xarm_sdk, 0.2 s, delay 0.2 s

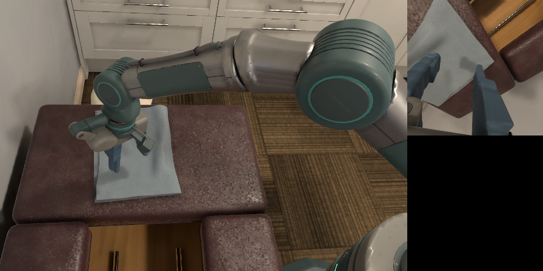R 703 225 91, 5 12 -99, 15 98 13, 67. Camera 327 482 786, 32 -53 -79, -77 -63 11
arm.set_servo_cartesian([703.0, 224.6, 90.7, 172.5, 1.7, 171.2])
arm.set_gripper_position(633)

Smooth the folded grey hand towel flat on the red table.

arm.set_servo_cartesian([681.5, 161.5, 86.5, 171.4, -0.4, 202.8])
arm.set_gripper_position(767)
